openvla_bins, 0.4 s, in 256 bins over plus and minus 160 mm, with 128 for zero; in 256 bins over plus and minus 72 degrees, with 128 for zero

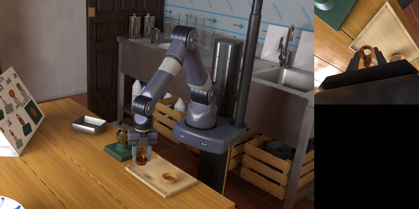R -62 214 1431, -5 93 36, 98 -2 20, 45. Camera 786, 6 -93 -36

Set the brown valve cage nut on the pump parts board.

127 144 140 128 128 128 84
